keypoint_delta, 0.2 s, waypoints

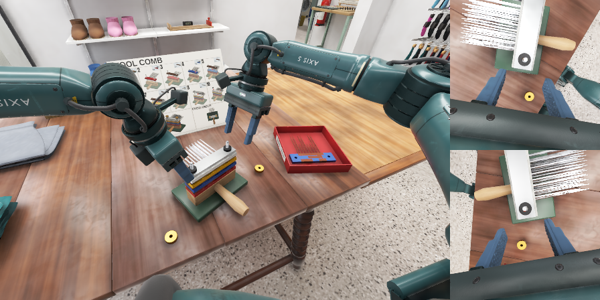R 35 320 435, -22 95 -22, -71 0 70, 60. L -100 321 310, 24 95 20, 64 0 -77, 59. Base. Camera 489, 0 65 76, 100 0 0

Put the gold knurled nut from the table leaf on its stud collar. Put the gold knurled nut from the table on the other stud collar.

R523485504536508529516508504 L495484478467509465493508482 B500500500
